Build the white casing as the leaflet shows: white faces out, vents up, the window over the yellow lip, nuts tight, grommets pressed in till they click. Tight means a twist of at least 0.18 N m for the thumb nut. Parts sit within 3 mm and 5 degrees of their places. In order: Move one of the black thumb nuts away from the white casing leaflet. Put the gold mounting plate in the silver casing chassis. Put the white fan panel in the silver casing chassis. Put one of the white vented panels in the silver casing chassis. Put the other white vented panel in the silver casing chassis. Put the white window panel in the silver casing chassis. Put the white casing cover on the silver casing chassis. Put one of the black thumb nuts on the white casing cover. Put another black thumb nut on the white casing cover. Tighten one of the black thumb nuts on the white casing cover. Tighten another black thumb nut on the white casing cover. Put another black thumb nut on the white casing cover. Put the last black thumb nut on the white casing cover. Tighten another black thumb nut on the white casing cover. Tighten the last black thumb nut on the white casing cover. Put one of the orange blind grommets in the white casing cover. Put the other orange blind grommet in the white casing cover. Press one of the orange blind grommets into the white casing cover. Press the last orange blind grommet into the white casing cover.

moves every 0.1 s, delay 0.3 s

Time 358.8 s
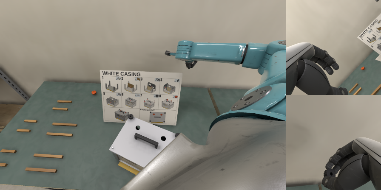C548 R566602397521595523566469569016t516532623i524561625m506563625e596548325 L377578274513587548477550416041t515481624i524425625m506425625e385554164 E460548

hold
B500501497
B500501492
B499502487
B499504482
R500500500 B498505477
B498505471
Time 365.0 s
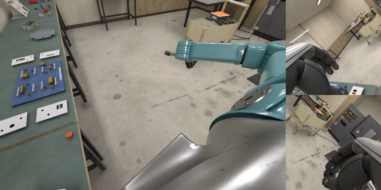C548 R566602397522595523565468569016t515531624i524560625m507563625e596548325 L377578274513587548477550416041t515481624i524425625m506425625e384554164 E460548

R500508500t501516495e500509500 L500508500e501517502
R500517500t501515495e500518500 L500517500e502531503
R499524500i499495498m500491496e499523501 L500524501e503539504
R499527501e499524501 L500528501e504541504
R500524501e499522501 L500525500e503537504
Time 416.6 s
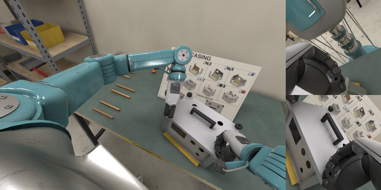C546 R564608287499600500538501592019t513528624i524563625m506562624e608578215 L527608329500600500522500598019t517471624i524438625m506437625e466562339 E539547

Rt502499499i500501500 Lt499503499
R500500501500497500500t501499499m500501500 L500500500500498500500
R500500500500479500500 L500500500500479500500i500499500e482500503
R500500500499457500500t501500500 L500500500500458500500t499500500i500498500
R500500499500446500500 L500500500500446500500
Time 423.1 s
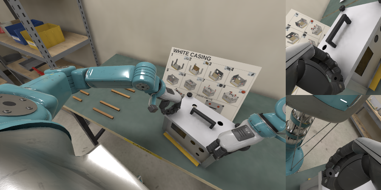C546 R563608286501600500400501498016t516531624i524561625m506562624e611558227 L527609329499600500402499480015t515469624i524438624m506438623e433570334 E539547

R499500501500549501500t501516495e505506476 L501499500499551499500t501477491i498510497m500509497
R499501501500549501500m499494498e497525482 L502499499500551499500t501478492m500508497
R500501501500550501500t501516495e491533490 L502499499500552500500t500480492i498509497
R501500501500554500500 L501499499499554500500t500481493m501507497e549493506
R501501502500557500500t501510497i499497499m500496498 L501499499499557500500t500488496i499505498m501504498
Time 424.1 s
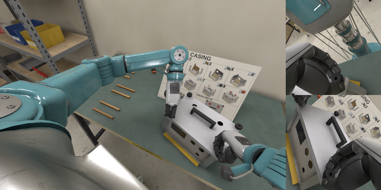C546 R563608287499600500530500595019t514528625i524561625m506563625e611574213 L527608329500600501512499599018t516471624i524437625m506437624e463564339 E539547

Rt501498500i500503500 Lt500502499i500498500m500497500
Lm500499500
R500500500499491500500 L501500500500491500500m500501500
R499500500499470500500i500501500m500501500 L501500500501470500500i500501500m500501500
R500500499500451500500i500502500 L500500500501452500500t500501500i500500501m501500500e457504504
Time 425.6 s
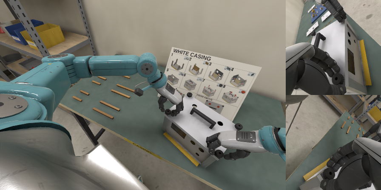C546 R564608287500600500409500540028t516525625i524568626m506569626e616562213 L527609329499600500403499524027t515475624i524432625m506432625e434561337 E539547

R500500500500444499500t500506500i500494500m500494500e475488546 L501499502501444499500t500495500i500505500m500504500
R501500500500443499500 L500500501501442500500
R501500500500453499500t500502499i500498499m500499499 L500500500500452500500t500495500i500505500m500504500
R500501500499475499500t500507497i499498498m500498498 L500500500500475500500t501497499i500501500m501500500
R500501500500502498500t500516495i499494498m500495497 L500500500501503501500t502486496i499505498m500504498
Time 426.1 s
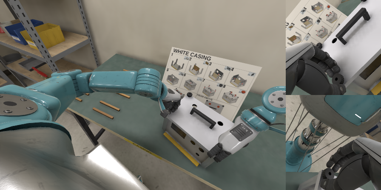C547 R563608287499600501415500448023t516527625i524565626m506566626e607560234 L527608330500600500425500434023t515473624i524435625m506434625e437573333 E539547

R500501500500531498500t502523492i499490497m499490496e517502480 L501501500501531501500t504474491i498511496m500509496
R500500499500550499500t503527490i498487496m499489496 L501500500500550501500t504469488i498513495m499512495
R500500499500556500500t504530488i498486495m499489495 L500500500500557501500t504469487i498514495
R500500500500556501500t505532487i498485495m500489495e526505455 L501500500500557500500i498515495m499511496
R499500500500555501500t505534485i498483494m500487494 L501499499499555499500t504471489i498514495m500510496e489477507
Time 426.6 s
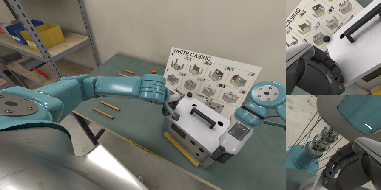C546 R563608287501600500416501445017t515531624i524563625m506561624e603558239 L527608329500600500427500431017t514470624i523438625m506439624e442577332 E539547

R499500500500553501500t505530488i497485495m500489495 L501499500499553499500t503473490i498513495m500509496
R499500500501551501500t505526490i497488496m499490496 L501500500499551499500t503476491i498511496m500508496
R499500500501550500500t505521492i498491497m499493497 L501500499499550500500t502480494i499509498m500506498
R499500500501550500500t505518494i499492498m499495498e502513476 L501500499500551500500t502483495i499508498m500505499
R498500500501550500500t504515496i499494499m500496499e492534482 L500500499500552500500t502484496m500504499
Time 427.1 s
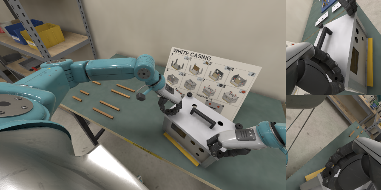C547 R564608287501600499408501540015t514531624i524562625m507561624e615559218 L527608329499600500403499523016t514470624i524438625m506439624e432565335 E539547

R499500500501553500500t504514496i498494498m500497499e486540492 L500500499500554500500t501486496i499506498m500503499
R499501501501556500500t503513497 L500500499499556501500t501488497i499505499m500502499
R499501501501558500500t502506499i500497499m500498499 L500500499499557501500t500495498i500502499m500501499e553491502
R500500501501557500500t500501500i501500500m499500500 L500500499500557501500t500500499i500500499m500501500
R500500501501541500500t500500499i501502500m500501500 L499500500500541501500t500501500i500499500m500499500e535489498
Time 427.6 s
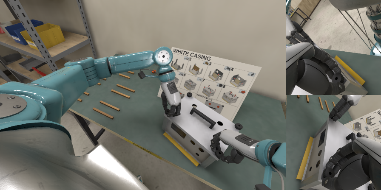C546 R564608287500600499478501597017t515530624i523562625m506561624e615569207 L527608329501600501461500592017t515470624i524438625m506438624e449566339 E539547

R499500501500519499500t501499499i500503500m500502500 L499499500500519501500t500501500i500498500m500498500
Rt502499500m500503500 Lt500501500i500498500m500497500
Rt502498500i500504500m500504500 L500500500t500503500i500496500m500496500
Rt501498500 Lt500503500
R501500500500483500500t501498500m500501500 L500500500500484500500t500502500
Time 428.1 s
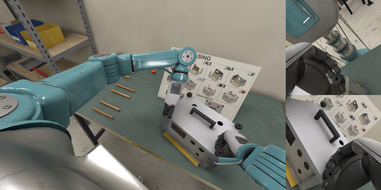C546 R563608287499600500544500590022t513527624i524564625m506563624e606580217 L526608329500600500528500596021t515473624i524436625m506437624e469561338 E539547

R501501500500461500500t500499500 L500500500501461500500m500498501
R500500499500447500500m500501500 L500500500500447500500e452504504
R499499499500443500500m501502501 L500500500500443500500t500499500
R500499500500444501500t500501500 L500500500500444499500
R501499501501446501500e511475501 L500500500499446499500
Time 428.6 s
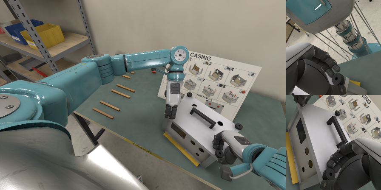C546 R563609287500600499510501599027t515524624i524568625m506566624e609577212 L527608329500600501493499600028t515476624i524432625m506433625e463563339 E539547

R501499501501448501500 L500500500499448499500
R501499500500450501500m500501500 L500500501500449499500
R500499500500450501500 L500500500500450499500
R500499500500449501500 L500500499500450499500e483513490
R500499500500448500500 L500500499500449499500e495530486
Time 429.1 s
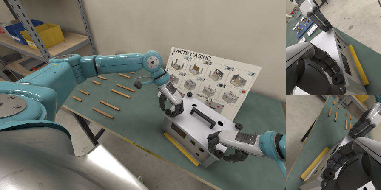C546 R563608287501600500423501563027t515525624i524568625m507568625e616565209 L527608329499600500413499549027t515475624i524432625m506432625e439562338 E539547

R500500500500446500500 L500500501500446499500
R500500500500444499500t500502500i500499500m500497500e477489546 L500500502500443499500t500497500i500503500m500503500
R500501500500443499500t500505500i500496500m500495500 L501499501500442500500t500495500i500505500m500505500
R501500500500447499500e475484539 L501499500500446500500m500505500
R501500500499466499500t500504500i500496500m500496500 L500499500501466500500t501497499i499501499m500501499
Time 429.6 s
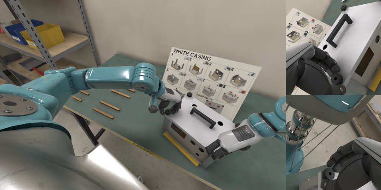C546 R563608287499600501403499474028t515525624i524568625m507568625e610563227 L527609329500600500409500458027t515475624i524432625m506432625e433571333 E539547

R501500500499491499500t500503499i499500500m500499499e496491508 L500500500501490501500t502484495i499505498m500505497
R500501500500521499500t501517495i498494498m499493497 L500501500500520501500t503475491i498509496m499510495
R500501500500544499500t503530488i498487496m499487494 L500501500500544501500t503476491i499510497
R500500500500554499500t504533485i498485494m499485493 L500500500500556500500t503469487i498513496m499513494
R499500500500556500500t504532486i498484495m500486494 L500500500500557500500t503465484i498515495m500515493
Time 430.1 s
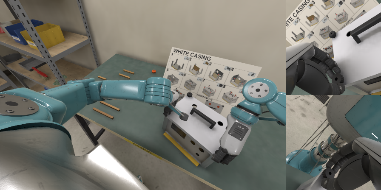C546 R563608287499600500432499427020t515529624i524564625m506564625e601557243 L527608329500600500446500416018t515470624i523438624m506437624e447580331 E539547

R499500500500555501500t504530487i497486495e524503455 L500500500500556499500t503465483i498515494m500516492
R499500500501553501500t504527489i497488496m500488495 L501500501500554499500t502468486i498513495m500514494
R499500500501551500500t504524491i498490497m499490496 L501500501499552499500t502471488i498511496m499513495
R499500501500550500500t503520493i498492497m499492497 L501500500499550500500t501474490i498509497m499511496
R499500501500550501500t503517495i499493498m500493498e505506474 L501500500499551500500t501478491i498508497m499509496
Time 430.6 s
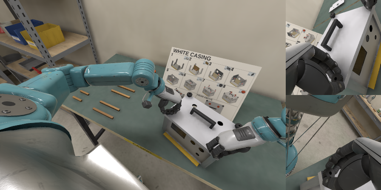C546 R564608287501600499401501515015t514531624i524562625m507561624e613560223 L526608329499600500400499497015t516469623i524440624m507438624e431569334 E539547

R499500501500550501500t503515495i499494498m500495498e497525479 L501500500499552500500t500480493i499507498m500508497
R499501501500552500500t503514496i499495499m500496499e490534489 L501500500500553499500t500483494i499506498m500507497
R500501501500555500500t503513497i499496499 L501500499500555499500e549494506
R500500501501557500500t502508498i499497499m500497499 L501500499500558500500t499490497i499504499m500504498
R500500502501558499500t500502500i500499500m500499500 L501500499500558501500t500498500i500501500m500501500e553488501
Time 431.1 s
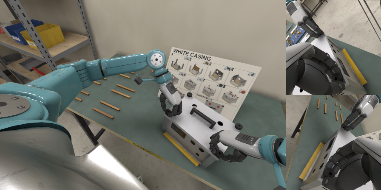C546 R563609287500600499452501587016t514530624i524562625m506562625e617564208 L526609329499600500437499578016t516469623i524439624m506437624e443567337 E539547

R500500501501549499500t500499500i500501500m500501500 L501499499499549501500t500501500i500499500m500499500e543483500
R500500501500528499500i500502500m500502500 L500499500499528500500i500498500m500498500
R500500501500510499500t502499500i500503500m500502500 L500500500500510500500t499501499i500498500m500497500
Rt501499500i500503500m500503500 L500500499t499502500i500497500m500497500
Rt502498499m500503500 Lt499502500i500498500
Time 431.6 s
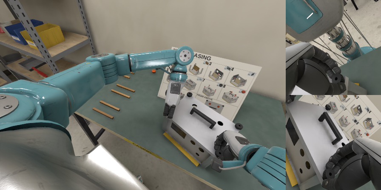C547 R563608287499600501541500591020t513528625i524563625m506563625e608577216 L526608329500600500524500597019t517472624i524437625m507437624e467562339 E539547

R501501500499499500500 Li500499500m500499500
R500501500499483500500t501498499 L500500500500484500500
R500501500499461500500t500499500 L500500500500461500500
R500500499500447500500i500501500m500501500 L500500500500447500500e453504504
R500499499500443500500 L500500500500443500500t500501500i500499500m500499500
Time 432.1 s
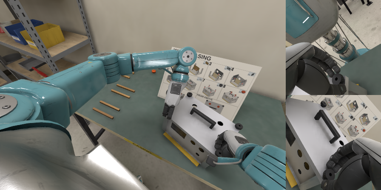C547 R563608287500600500542500591026t514525624i524566625m506566625e606578218 L527608329500600500526500597025t516474624i524435625m507433624e469561338 E539547

R500499499500444501500t501501500i500502500m500502500 L500500500499444499500i500498501m500499501
R501499501501447501500e510475501 L500500501499447499500
R501499501501449501500 L500500501500448499500t499500501
R501499500500450501500 L500500500500449499500i500499500
R500500500500450501500 L500500499500450499500m500499500
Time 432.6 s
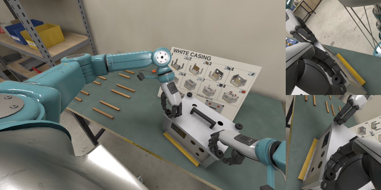C546 R563608286501600499451501587028t515525624i524567625m506568625e615568207 L527608329499600500437499577026t516475624i524433625m507432625e447562339 E539547

R500500500500449501500 L500500499500450499500e484513490
R500499500500448500500t500501500i500499500m501498500 L501500500500449499500t500496500i500503500m500503500e495529487
R500499500500446500500t500504500i500496500m501496500 L501500501500446499500t500494500i500505500m500505500
R500500500500448500500m500496500 L500499501500447499500i500505500m500505500
R501500500500466499500t500499500i500496500m500496500 L501498501500465499500t501496499i500501500m500501500
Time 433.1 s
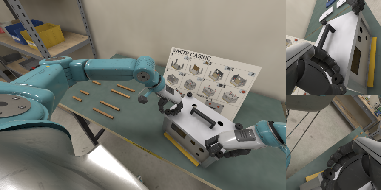C546 R563609287500600500401500514028t515525624i524568625m506568625e614563219 L527609329499600500400499496027t515474625i524432625m507432625e432563336 E539547

R501501500500490499500t500499500i500501500m499500500 L501499500500490500500t502486495i499505498m499504497
R501501500500520499500t501511497i499496499m500496498 L500501500500521501500t502483494i499506498m499505497
R500501500500544499500t503528491i498488496m499488495e520504466 L501501500500544501500t502481494i499507498m500507497
R500500500499553500500t505540481i497480493m499481491 L501500500500553500500t503474490i498510496m500510496
R500500499500553500500t506540480i497481492 L501499500500553499500t503470488i498512496m500512495
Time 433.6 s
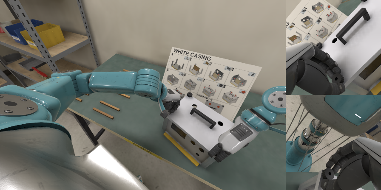C547 R563608287499600500408500460023t515526624i524565625m506564625e606561234 L527608329500600499416500445018t515470624i524438625m506437624e437574333 E539547

R499500500500553500500t507538481 L501499501500553499500
R499500500501553501500t507535483i497482493m500486493 L501499501500553499500i498512496m499512495
R499500500501552501500t507531487i497485495m500488495 L501499500499552500500t502472489i498512496
R499500500500550501500t507527489i498487496m500489496 L501499500499551500500t501474490i498511496m499511496
R499500500500551500500t508522492i498491497m500492497e496515491 L501499500499552500500t500478492i499509497m500509497
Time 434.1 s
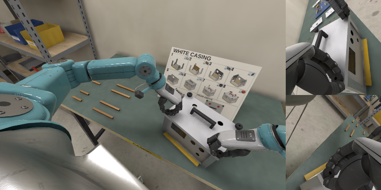C546 R564608287501600499413502550014t513532623i524562624m505560623e615563215 L526608329499600501406499534016t516469624i523438625m507437624e433566336 E539547

R499500501501554500500t509518495i498493498m500493498 L501500499499555500500t499480493m500508497e549493505
R500500501501557500500t510513497i498495499m500494498 L501500499500558500500t499481493i499508497m500507497
R500500501501558500500t511511497i498496499m500495498 L501499499500559500500t498482494i499508498m500506498e551489500
R499500501501550500500t513509498i498496499m500497499 L500499499499550500500t496482494e543484500
R496499501502528500500t511508498m500501500 L499499499499529500500t494480493i499511497
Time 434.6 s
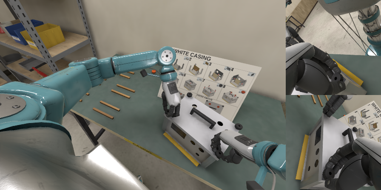C546 R564609287500600499489501599015t509531623i524561625m506561624e615568208 L526609330500600500472499596016t518469624i523438625m506438624e452566339 E539547

R497499501501510499500t511511497i499495498m500499499 Lt494482494m501503499
Rt511516495i499493497m500496498 Lt494483494i499510496
Rt511518494i499491497m499494498 Lt493484495i498509497m501502499
R497499502t507511498i499495499m500497499 Lt496490497i499505498
Rt501501500i500499500m500501500 L498499499t499498500i500501500m500501500
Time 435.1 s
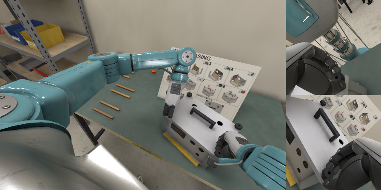C546 R564609287500600500544500590016t512530623i523562625m506560624e607576218 L527609330500600501527499596015t518469624i524437625m505440624e468561339 E539547

Rt500499500i500501500m500502500 Lt501500500i500499500m500499500
Rt501498500i500502500m500502500 Lt500501500i500498500m500498500
Rt501498500i500503500m500503500 Lt500501499i500498500m500497500
Rt502498500i500503500m500503500 Lt500502499i500497500m500497500
Ri500503500 Lt500502499i500497500m500497500
Rt502499500 Lt500502500
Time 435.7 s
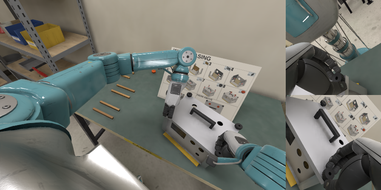C546 R564609287500600500544500590019t510528624i524563625m506562624e607577218 L527609329500600501527499596019t519471625i524435625m505439624e469561339 E539547

R500500500500491500500 L500500500500492500500t499501500
R500500500500470500500 L501500500500471500500t498501500m500498500
R500500500500452500500 L501500500500452500500t497501501m501498501e458504504
R500500499500444500500m500501500 L500500500499444500500m501498501
R500500499500444501500t501500500m500502501 L500499500499444500500
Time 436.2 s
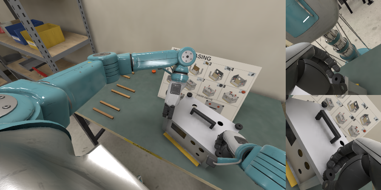C547 R563609287500600500540500592025t512526624i524567625m506565624e608576217 L526609329500600500524500597025t519474624i524432625m505435624e468561339 E539547

R500499500500447501500t502500500i500501500m500503501e512472497 L500499500500447499500t499500500
R501499501500450501500t503502501i500498500m500500501 L500500500500449499500t499496499i500502500m500502500e456494496
R501499501500450501500t502504501i500496501m500496501 L500500500499450499500t500494499i500504500m500504500
R500499500500451501500i500496500 L500499500499451499500t500495500i500504500m500505500
R499499500501465501500i500498500m500499500 L501500499499465498500t500501500i500504500m500504500
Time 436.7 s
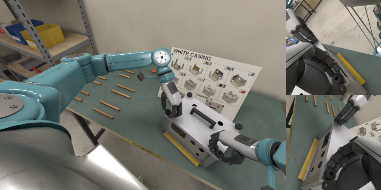C546 R563609286501600499450501587026t513526624i524567625m506566625e617564208 L527608329499600501436499577027t516475625i524432625m506432625e445562339 E539547

R499499501500484501500t501511497i499496498m500496498 L501499499500485498500t501495499i499502500m500502499
R500500501500510500500t501520493i499492497m500493496 L500500499500510500500t502479493i498508497m500508496
R500500501500532499500t501524492i499491497m500491496 L500500500500532501500t504465485i498514494m499513493
R500500501500544500500t501525491i499490497m500491496 L501500500500544500500m499514494
R500500501500549500500t503525490m499489495e502507482 L501499500500549499500t502468486i498514495m499515494
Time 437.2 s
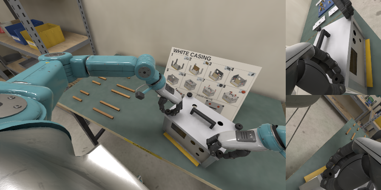C546 R563609287500600500407500536020t516528625i523563625m506563625e616561216 L527608329500600500402500520020t515472624i524437625m506437625e432560337 E539547

R500500501500550500500t506525491i498492497 L501499499499551500500t498470487m500513494
R501499502501552500500t509522492i498493498 L500499498500553500500t495472488m501511495
R502499503501555499500t513520493i498495498m500490496 L500499499500555500500t491476490i498513495m501508496
R503499503501557499500t514518494m500490496 L500499499500557501500t487482493i498510497m501506497e552494500
R503499502501556499500t515516495i498497499m500491496 L499499499500555501500t485485494i499508498m501505498
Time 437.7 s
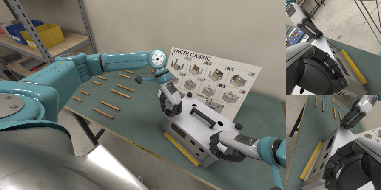C546 R563609286500600498455502589014t508532623i524559624m506563624e617563207 L527609330500600500440500580012t524467623i524437625m505440624e446562340 E539547

R499498501502538500500t515515496i498494498m500495498 L499499500500538500500t482486495i499507498m501504499
Rt515513496i498492497m500499500 Lt484488495i500505498
R496498502501504500500m500500501 L502499499500504500500t487489496i499504498m501505498
Rt515512497i498493498 Lt488490496i499504499m501504498
Lt487487496m500505498
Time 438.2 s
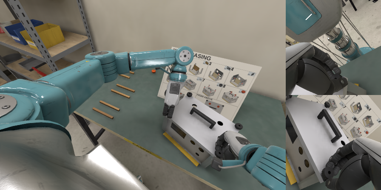C546 R564609286500600499541501591012t508533623i524562625m506558622e609574217 L526608329500600500524500597013t523467623i524439625m506439624e467560339 E539547

Rt512510498i499494499 Lt493489497m500505498
Rt505504499i500498499 Lt496495499i500502499m500502499
Rt500500499i501500500m500501500 Lt501500500i500500499m501500500
Rt501499500i500501500 Lt500501500i500499500m500499500
Rt502499500i500502500m500502500 L501500499500501500500t499502500i500498500m500498500
Rt503499500i500503500m500503500 Lt498502500i500498500m500497500
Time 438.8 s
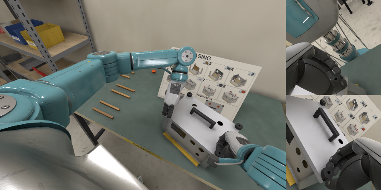C546 R564609286500600500545500590013t508532623i524562625m506558623e609574218 L526608330500600500527500596014t522468624i524438625m506438625e468560339 E539547

Rt503498500i500503500m500504500 Lt498502500i500497500m500497500
Ri500501500 Lt498502499i500499500
Rt502499500
Lt498501499
R501500500500497500500 L500500500500498500500t499500500
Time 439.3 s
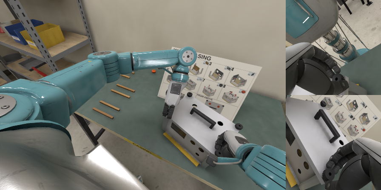C546 R563608287500600500545500590021t507528623i524565625m506562624e609574219 L527608329500600500528500596021t523471624i524435624m506435625e469560339 E539547

R500500500500479500500 L500500500500479500500
R499501500499458500500t500501500m500499500 L500500500500458500500t500499500
R499500499500447500500e521474471 L499500500500447500500e452503503
R500499500500446500500t506498502i500500501m500501502 L500500500500446500500t494502501i500499501
R500499500501463501500i500497501m500498502 L500499500499463499500i500502501m500504501
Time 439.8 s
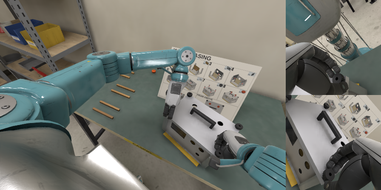C547 R563608287500600500534500594023t509527623i524565625m506564624e610573216 L527608329500600500517500599023t522473623i524435625m506434625e466560339 E539547

R500499501501484501500t505498501i500496500m500497501 L500499500499484499500t495503501i500503501
Rt502506499i500497499m500498499 Li500505500m500504500
Rt502525493i498490497m500490496 Lt500491499i499504499m500503499
Rt504539484i497483493m499484491 Lt499498500i500502500m500502500
Rt506543479i497479491m499481490 Lt500498500m500501500
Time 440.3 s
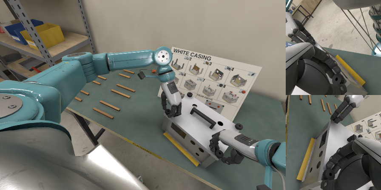C546 R563608287500600500464500593023t515525625i524563626m506562626e617564207 L527608329500600500448500586023t516475624i524436626m506437626e448561340 E539547

Rt506539481m499483491 Lt501482495i499510497m500508497
R499500500500502501500t505537482i496481492 L499501500500502500500t504467487i497517493m499515492
R498500499500517500500t504534485i495484494m496486494 L499501500500518500500t504464484i497519492m499516491
R499500500500538500500t504529488i495487495m498488495 L499500500500539500500t504467486m499515493
R500500501500552500500t505523492i497489497m499490496 L499500500500552500500t503470488i497518493m500514494e547495500
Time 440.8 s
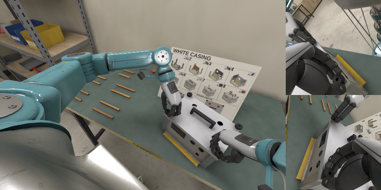C546 R563608287501600500464500593015t516530624i526560625m509560624e617564207 L527608329500600500448500585018t515473624i524439626m506440625e448561340 E539547

R501500501501556500500t508519494i498492497m500491496 L499500499500555500500t500473490i495516494m500512495
R501499501501542499500t512516496i498494498m499491497 L498500500500541501500t495476491i496514495m500509496
R499499501501520499500t514513497i498494498m499494498 L497499501500519501500t490481493i497512496m500504498
R498499501t514513497i498493498m499496498 Lt486486495i498511496m501501499
R497499501500501500500m500499500 L497499500501502500500t484490497i498509497m501499500
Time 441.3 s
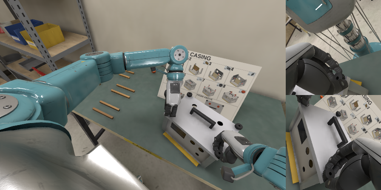C546 R563608287499600499528501596014t507531623i524560625m507560625e611572215 L527608329501600500511500599012t525469624i525439625m505445624e465560339 E539547

Rt512515496i498492497m500499499 Lt485492498i498508498m502497501
Rt511514496m500498499 Lt493493499i499507498m501497501
Rt505506499i499496499m500499499 Lt495496499i500503499m500499500
Rt499500500i501500500m499500500 Lt507499499i500501500m499500500
Rt500499500i501501500m500501500 Lt507499499i500499500m500499500
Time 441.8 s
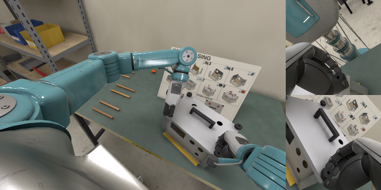C546 R564608286500600500544500590014t511530624i524561625m506557624e608574218 L527608329500600500527500596014t524470624i524438626m505445624e469560339 E539547

Rt501499500i500502500m500502500 Lt506500499i500498500m500498500
Rt502498500i500503500m500503500 Lt503500499i500498499m500497500
Rt501497500i500504500m500504500 Lt501502499i500496499m500495500
Rt503496500i500504500m500507501 Lt495504501i499495500m501488501
Rt504498500m501507501 Lt493503501i499497500m501487501
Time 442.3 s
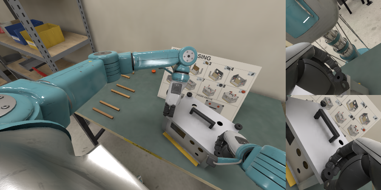C546 R563608287500600500544500590018t509528624i524563625m506559624e608574219 L527608329500600500528500596017t524473624i525436626m505445624e469560339 E539547

Rt504500500 Lt492500501m502491501
L500501500500499500500m501498500
R500500500500483500500 L500501500500483500500t497499500
R499501500499461500500e519480474 L500500500500461500500
R499500500500448500500 L500500500500448500500t499500500m500501500
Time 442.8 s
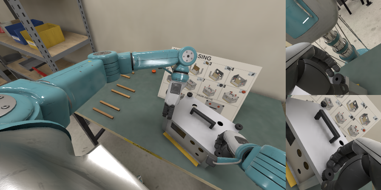C547 R563608287500600500544500590028t514524624i524568625m506567625e608574219 L526608329500600500528500596030t519476624i524432625m506430625e469560339 E539547

R498500499500445500500 L500499501500446500500t499499500i500501500m500500501e449502501
R499499500501459501500t501505500i500495500m500496500 L500499501499459499500t499495500i500505500m500504501
R500498501501481501500 L500499501499480499500m500505500
Ri500495500m500496500 Lt500495500i500505500m500506500
Rt500499500i500496500m500496500 Lt500499500i500501500m500501500
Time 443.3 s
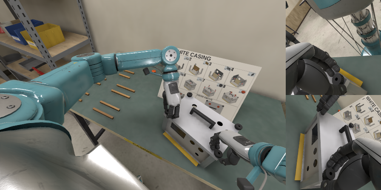C546 R563609287501600499480501598028t514525624i524568625m507568625e616566209 L527609330499600501464499593028t516475625i524432625m506431625e453562340 E539547

Rt501509498i499496499m500497499 Lt501487496i499505498m500505498
Rt503527491i498489496m499490496 Lt503473490i498511496m499511495
Rt505541481i496482492m499484491 Lt504466485i498516494m499515493
Rt505541479i497481491m499483491 Lt505465483i498517493m499515492
R500500501500513500500t506540480i497480492m499483492 L500500498500514500500
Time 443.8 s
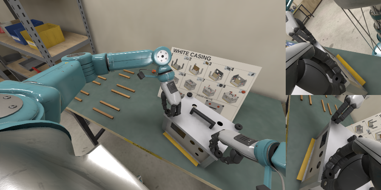C547 R563608287500600500464500593020t515527624i524562625m507562625e617563208 L527608330500600500448500585019t515471625i524437625m506437625e448562340 E539547

R500500501500534500500t506538482m499484493 L500500498500535500500t505467485m500513494
R501500501500550500500t506534485i495483494m499485494 L500500498500551500500t504469486i497515494m500512494e546495500
R501500502501557500500t508530487i496487495m499487494 L500500498500557500500t502471488i496514495m500511495
R502499501501546499500t511524491i497491496m498489495 L498499498500546501500t497473489i496513495m500508496
R501499500501524499500t515519494i498494497m499492496 L497499499500524501500t492475489i497514495m501505497
